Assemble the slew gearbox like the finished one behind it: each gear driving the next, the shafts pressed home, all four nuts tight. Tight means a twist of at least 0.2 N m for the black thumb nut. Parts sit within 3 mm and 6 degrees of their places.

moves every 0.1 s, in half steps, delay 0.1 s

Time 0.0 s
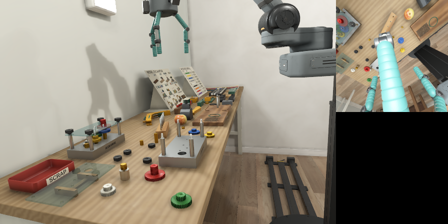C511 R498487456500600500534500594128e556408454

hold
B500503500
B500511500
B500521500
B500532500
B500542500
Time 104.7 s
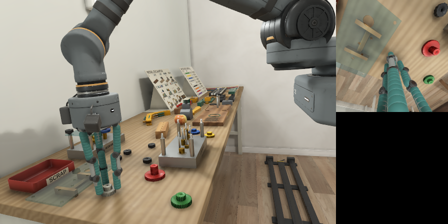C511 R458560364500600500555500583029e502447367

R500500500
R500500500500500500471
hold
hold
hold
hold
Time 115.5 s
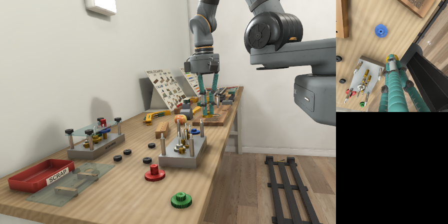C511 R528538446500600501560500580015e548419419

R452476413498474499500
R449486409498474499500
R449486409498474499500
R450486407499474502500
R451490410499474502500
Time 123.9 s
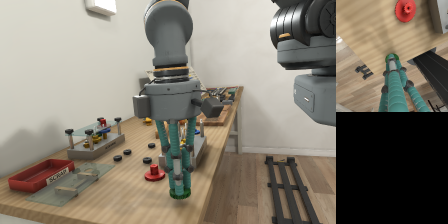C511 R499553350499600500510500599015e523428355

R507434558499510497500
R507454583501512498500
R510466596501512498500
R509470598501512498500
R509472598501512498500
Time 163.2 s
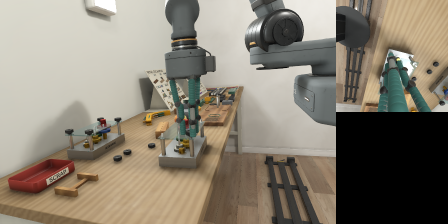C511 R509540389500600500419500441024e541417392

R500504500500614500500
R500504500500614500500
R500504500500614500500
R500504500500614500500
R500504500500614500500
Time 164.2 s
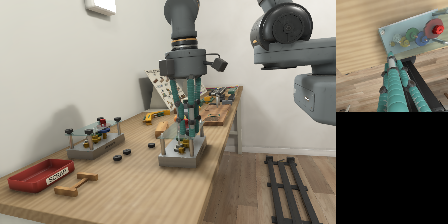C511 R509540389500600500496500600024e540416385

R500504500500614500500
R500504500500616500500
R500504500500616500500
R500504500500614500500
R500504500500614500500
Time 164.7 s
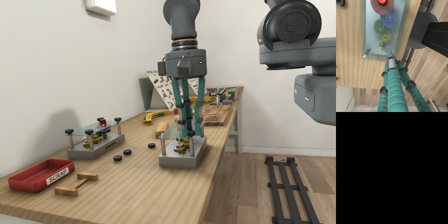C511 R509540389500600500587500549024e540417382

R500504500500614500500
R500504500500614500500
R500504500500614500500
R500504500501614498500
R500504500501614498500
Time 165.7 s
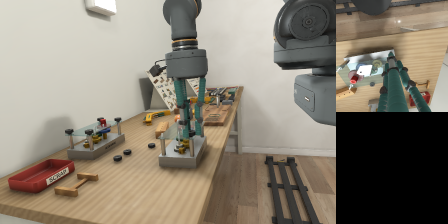C511 R509540389500600500527500404024e540418376

hold
R500502500500500500510
R500502500500492500508
R500500500500452500500
R499500502500410500500
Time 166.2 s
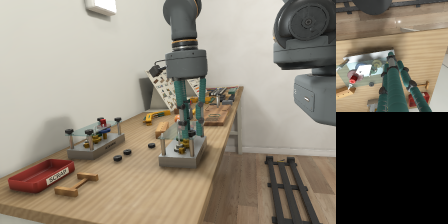C511 R509540389500600500534500406032e540418376

R499500502500392500500
R500500500500390500500
R500500500500388500500
R502500501498388499500
R502500501498388499500
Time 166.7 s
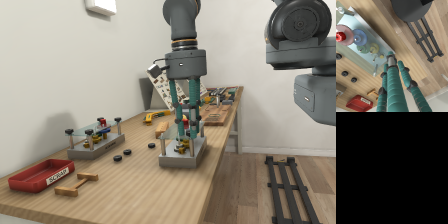C511 R509540389500600501598500482032e540417379

R500500500499388502500
R500500500499390502500
R500500500498390499500
R500500500498388499500
R500500500498388499500
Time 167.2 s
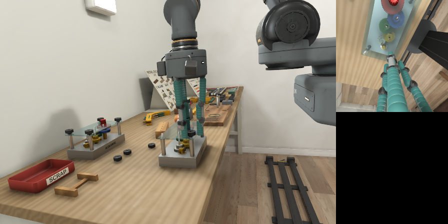C511 R509540389500600500554500584032e540417383

R500500500500390500500
R500500500500390500500
R498500499498388499500
R498500499498388499500
R500500500498388499500
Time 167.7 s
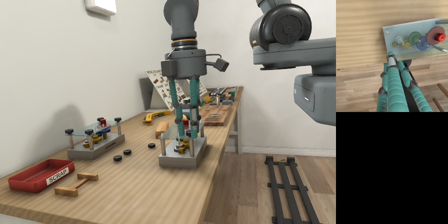C511 R509540389500600500461500592032e540416386

R500500500500388500500e501500510
R500500500499388502500
R500500500498390499500
R499500502498390499500
R499500502498388499500
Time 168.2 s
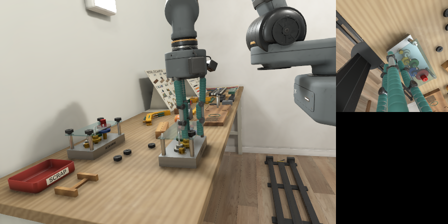C511 R509540389500600500400500510032e540416390

R501500498500388500500
R501500498500396500487
R500500500500436500500
hold
hold
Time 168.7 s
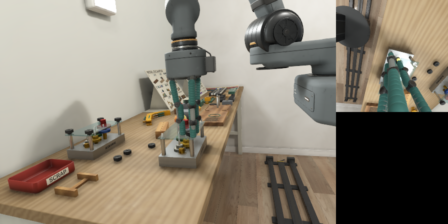C511 R509540389500600501426501433025e540417393

hold
hold
R500500500498508499493
R500500500500548500500
R500500500500592500500
R500500500500610500504e496498482
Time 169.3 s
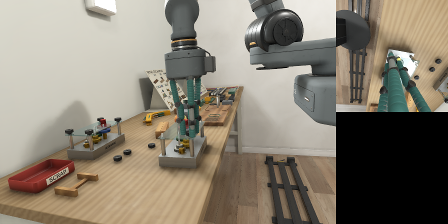C511 R509540389500600500416500446024e540417393

R500500500500612500500
R500500500500614500500
R500500500500614500500
R500500500500612500500
R500500500500612500500
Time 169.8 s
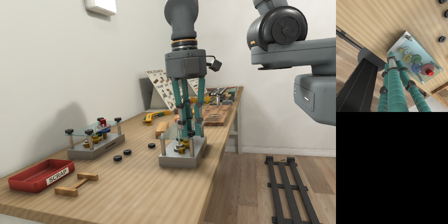C511 R509540389500600500413500549024e540416389

R500500500500614500500
R500500500500614500500
R500500500501614498500
R500500500501614498500
R500500500502612501500
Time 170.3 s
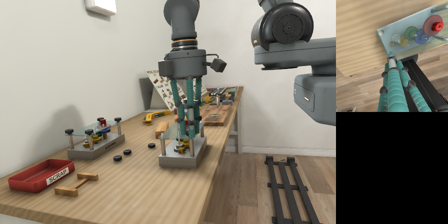C511 R509540389500600500504500600024e539416385

R500502500502612501500
R500502500500614500500
R500502500500614500500
R500502500501614498500
R500502500500614500500
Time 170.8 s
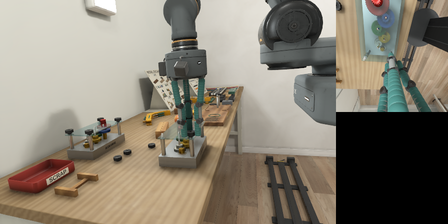C511 R509540389500600500591500542024e539417381

R500502500500612500500
R500502500501612498500
R500502500501614498500
R500502500500614500500
R500502500500614500500
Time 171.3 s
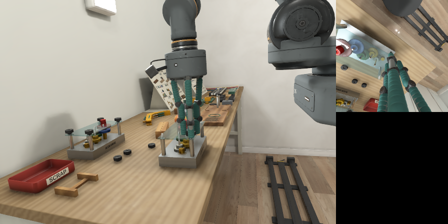C511 R509540389500600500579500439024e540418378

R500502500501614498500
R500502500501614498500
R500502500501604498500
R502502501500564500500
R502502501500522500500
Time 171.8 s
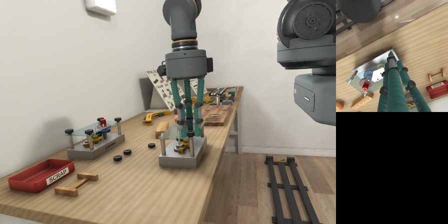C511 R509540389500600500485500401024e540419375

hold
hold
R500500500501498498510
R500500500501498498508
hold
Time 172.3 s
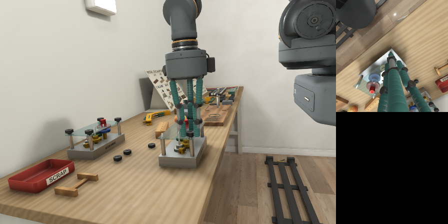C511 R509540389500600500475500403024e540419375

hold
R500500500500492500500
R500500500500452500500
R500500500500408500500
R500500500499390502500
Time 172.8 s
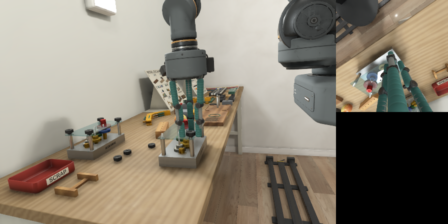C511 R509540389500600500491500400032e540419375

R500500500499388502500
R500500500500388500500
R500500500500388500500
R500500500498388499500
R499500502498388499500
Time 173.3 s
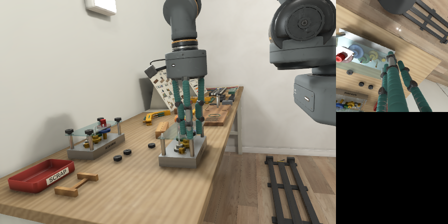C511 R509540389500600501583500445032e540418378

R500500500498386499500
R500500500500386500500
R500500500499388502500
R500500500497388501500
R500500500498388499500
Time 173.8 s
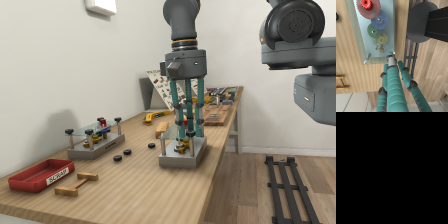C511 R509540389500600501588500548032e539417381

R500500500500388500500
R500500500500388500500
R500500500498388499500
R500500500498388499500
R500500500498388499500
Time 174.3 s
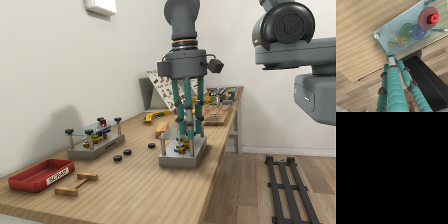C511 R509540389500600500498500600032e539416385

R498500499498388499500
R498500499500386500500
R500500500499388502500
R500500500498388499500
R500500500498388499500
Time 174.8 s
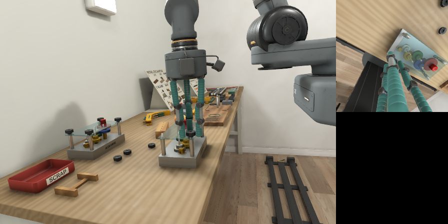C511 R509540389500600500411500545032e540416389

R500500500498388499500
R500500500500388500500
R500500500500396500487
R500500500498434499500
Re499500497
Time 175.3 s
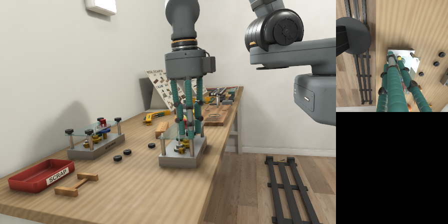C511 R509540389500600501417500444032e540417393

hold
hold
hold
R500500500500508500492
R500500500502548501500
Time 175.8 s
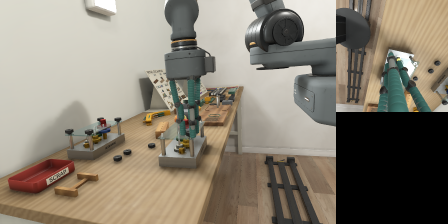C511 R509540389501600500423500436025e540417392

R500500500502592501500
R500500500500610500500
R500500500500614500500
R500500500500614500500
R500500500500614500500
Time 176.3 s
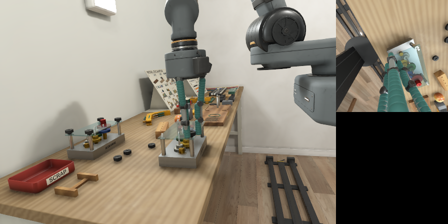C511 R509540389500600500401500511024e540417390

R500500500500614500500
R500500500500612500500
R500500500500612500500
R500500500500614500500
R500500500500614500500
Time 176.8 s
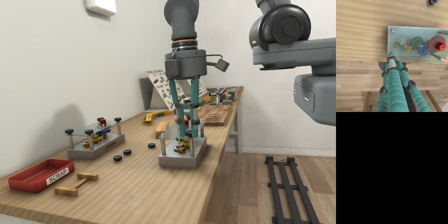C511 R509540389500600500475500597024e540416386

R500500500500612500500
R500500500501612498500
R500500500501614498500
R500500500500614500500
R500500500500614500500
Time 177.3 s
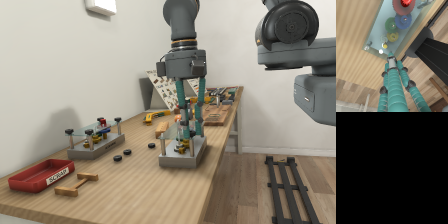C511 R509540389500600500566500575024e539417383

R500500500500614500500
R500500500500614500500
R500500500500612500504
R500500500501612498500
R500500500501614498500
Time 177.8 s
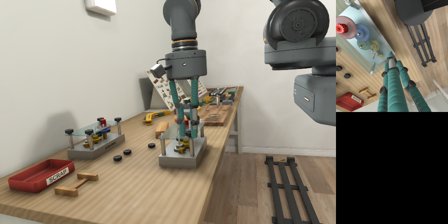C511 R509540389500600500597500475024e540417379

R500500500502614501500
R500500500502614501500
R500500500501614498500
R500500500501612498500
R500500500500604500500
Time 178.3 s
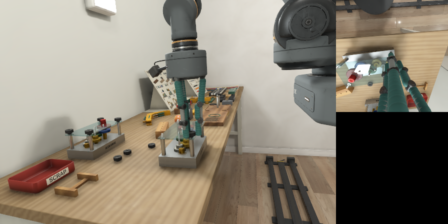C511 R509540389500600500522500402024e540419376

R500500500500566500500
hold
hold
R500500500500500500500
R500500500500500500510
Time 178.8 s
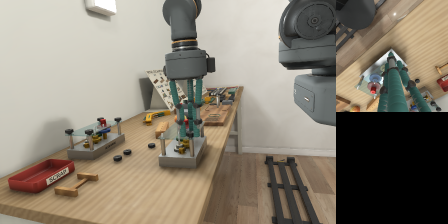C511 R509540389500600500472500404024e540419375

R500500500500500500507
hold
hold
R500500500500492500500
R500500500500452500500
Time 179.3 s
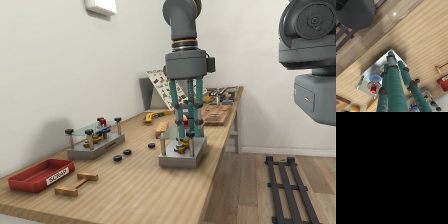C511 R509540389500600500473500404032e540419375

R500500500500408500500
R500500500500390500500
R500500500500386500500
R500500500500386500500
R499500502500386500500
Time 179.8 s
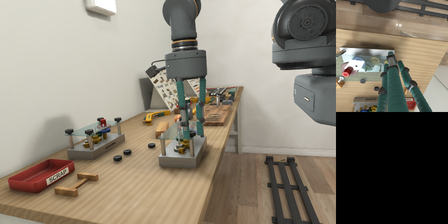C511 R509540389500600500559500419032e540418377

R500500500498386499500
R500500500498386499500
R500500500497388501500
R500500500497388501500
R500500500500386500500
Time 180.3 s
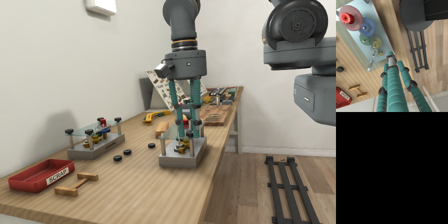C511 R509540389500600500599500515032e539417380

R500500500500386500500
R500500500498386499500
R500500500498386499500
R500500500498388499500
R500500500498388499500
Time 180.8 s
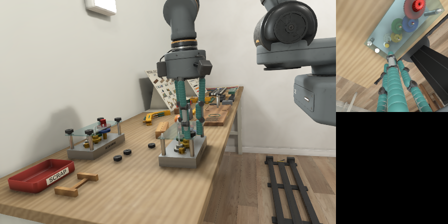C511 R509540389500600500531499595032e539417383

R500500500497386501500
R500500500499386502500
R500500500500388500500
R500500500498388499500
R500500500498386499500e497500510
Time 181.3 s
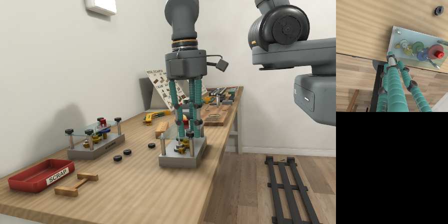C511 R509540389500600500430500572032e540416387

R500500500500386500500
R499500497500386500500
R500500500498386499500
R499500502498388499500
R500502500500396500487
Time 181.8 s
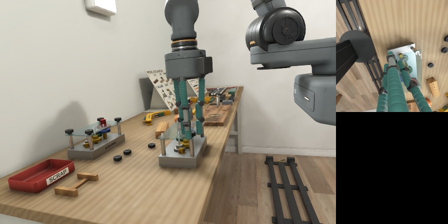C511 R509540389500600500405500470032e540416391

R501500498500436500500
R500500500500478500500
hold
hold
hold
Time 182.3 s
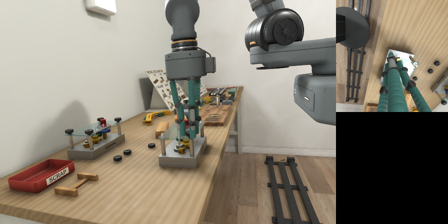C511 R509540389500600501424501435025e540417392

R500500500499510502492
R500500500499550502500
R500500500500592500500
R500500500500610500504
R500500500500612500500
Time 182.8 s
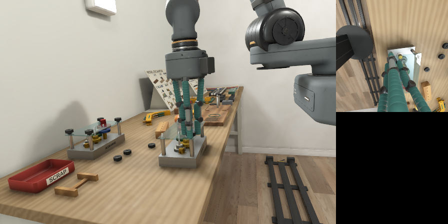C511 R509540389500600500402500478024e540417391

R500500500500612500500
R500500500500614500500
R500500500500614500500
R500500500500614500500
R500500500500614500500
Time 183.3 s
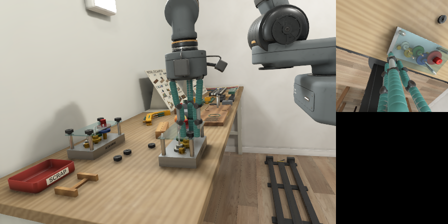C511 R509540389500600500445500583024e539416387

R500500500500612500500
R500500500500612500500
R500500500500614500500
R500500500500614500500
R500500500500614500500
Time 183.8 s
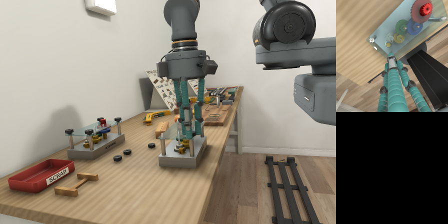C511 R509540389500600500539500592024e539416384

R500500500500612500500
R500500500500612500500
R500500500500614500500
R500500500500614500500
R500500500500614500500
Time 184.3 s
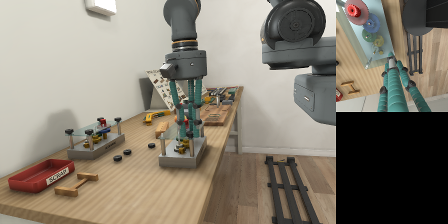C511 R509540389500600500600500508024e539417381

R500500500500614500500
R500500500500612500500
R500500500500612500500
R500500500501614498500
R500500500501614498500
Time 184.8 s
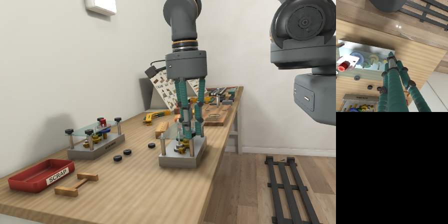C511 R509540389500600500553500415024e540418377

R500500500500614500500
R500500500500606500500
R500500500500564500500
R500500500500522500500
hold
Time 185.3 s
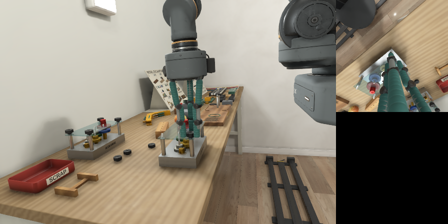C511 R509540389500600500473500404024e540419375

hold
R500500500500500500510
R500500500500500500508
hold
hold
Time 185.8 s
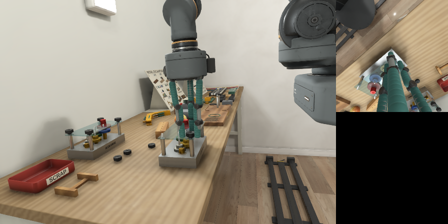C511 R509540389500600500472500404033e540419375

R500500500500492500500
R500500500500454500500
R500500500500414500500
R500500500500396500500
R500500500500394500500
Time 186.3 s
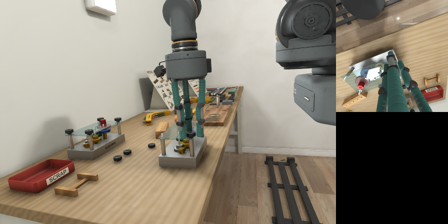C511 R509540389500600500516500401032e540419376

R500500500500394500500
R500500500500394500500
R500500500498394499500
R499500502498394499500
R499500502497394501500
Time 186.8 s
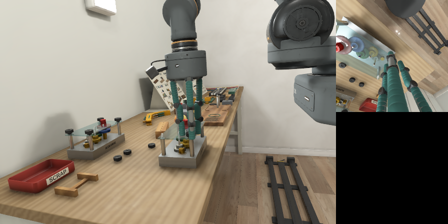C511 R509540389500600500593500463032e539418378

R500500500497394501500
R500500500500394500500
R501500498500394500500
R501500498498394499500
R499500502498394499500
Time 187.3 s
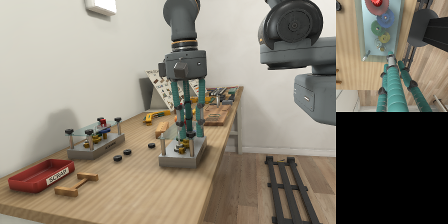C511 R509540389500600501580500560032e539417381

R499500502497394501500
R500500500499394502500
R500500500500394500500e502500505
R500500500498396499500
R501500498498394499500
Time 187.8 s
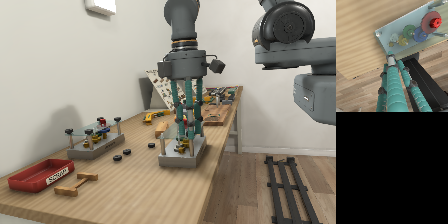C511 R509540389500600500490500600032e539417384

R500500500500394500500
R500500500500394500500
R500500500498402499467
R500500500498440499500
R500500500500480500500
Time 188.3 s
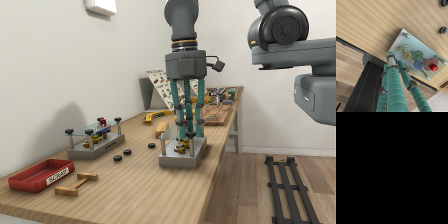C511 R509540389500600500413500550028e539417388

hold
hold
hold
R500500500500508500500
R500500500500546500500
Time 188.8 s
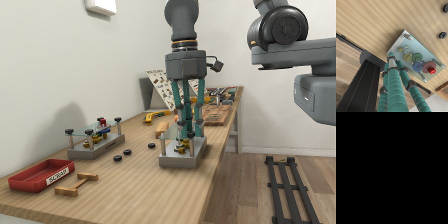C511 R509540389500600500412500547025e539417388

R500500500500588500500
R500500500500606500500
R500500500500608500500
R500500500500608500500
R500500500500606500500
